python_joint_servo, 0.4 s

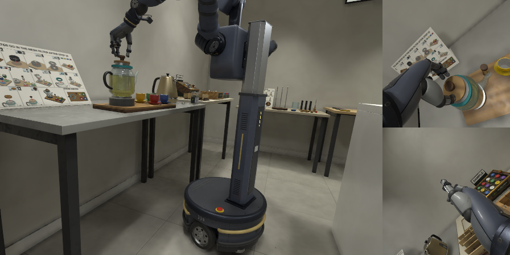R joints 30 115 -70 87 53 76 133, 389 -549 1169, 36 93 8, 90 -37 22, 0, tips 64 96 80, 23 80 105, 5 84 111, -13 79 106, -32 68 91. L joints 35 141 -59 117 130 -28 -9, 311 565 1062, 1 0 -100, -97 -25 -1, 48, tips 15 -15 125, 23 -78 126, 6 -78 125, -10 -40 66, -21 -39 60. Torso joints 669. Base. Camera -601 1156 931, 61 -77 -19, -77 -63 7
right.servo_j([0.524, 2.009, -1.230, 1.515, 0.925, 1.327, 2.326])
right.gripper.move(0.000)
right.move_thumb(0.064, 0.096, 0.080)
right.move_index(0.023, 0.080, 0.105)
right.move_middle(0.005, 0.084, 0.111)
right.move_ring(-0.013, 0.079, 0.106)
right.move_little(-0.032, 0.068, 0.091)
left.servo_j([0.614, 2.456, -1.026, 2.051, 2.262, -0.485, -0.159])
left.gripper.move(0.048)
left.move_thumb(0.015, -0.015, 0.125)
left.move_index(0.023, -0.078, 0.126)
left.move_middle(0.006, -0.078, 0.125)
left.move_ring(-0.010, -0.040, 0.066)
left.move_little(-0.021, -0.039, 0.060)
torso.move(0.669)
base.move(0.000, 0.000, 0.000)

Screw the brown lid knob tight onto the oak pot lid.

right.servo_j([0.523, 2.006, -1.229, 1.510, 0.923, 1.328, 2.328])
right.move_thumb(0.065, 0.096, 0.080)
right.move_middle(0.005, 0.084, 0.112)
right.move_ring(-0.013, 0.078, 0.106)
left.servo_j([0.609, 2.461, -1.021, 2.055, 2.261, -0.481, -0.150])
